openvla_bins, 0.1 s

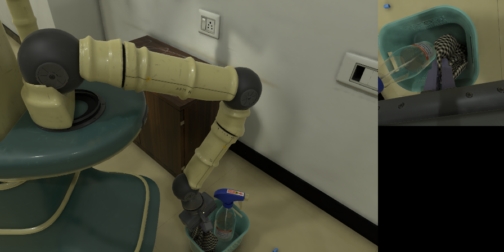R 56 330 932, 29 72 63, -74 59 -34, 5. Camera 973, 0 -78 -63

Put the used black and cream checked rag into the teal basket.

127 133 132 128 128 128 15
